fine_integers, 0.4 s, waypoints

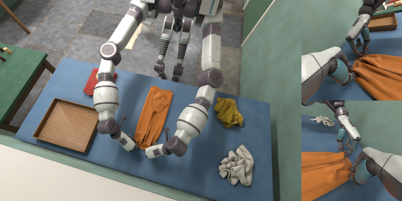R 987 -65 20, -18 18 -97, 67 74 1, 0, tips 23 48 152, 24 71 153, 9 55 79. L 994 47 21, -18 -18 -97, -69 72 -1, 0, tips 23 -47 151, 25 -69 153, 9 -56 79. Base. Camera 1092 94 1053, -38 -12 -92, -26 96 -2
98709,-6478,2004,-10426,-27040,-1570,0,2303,4828,15176,2450,7055,15319,856,5538,7897,99432,4662,2115,10809,-26931,1514,0,2268,-4735,15118,2476,-6891,15286,875,-5589,7881,0,0,0

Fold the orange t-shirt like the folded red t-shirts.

97567,-6444,6717,-10543,-27539,-1878,0,2406,6712,14464,2756,5229,14597,855,5545,7894,98429,4686,6877,10925,-27437,1954,0,2383,-6479,14480,2753,-5236,14595,874,-5601,7885,15,21,1
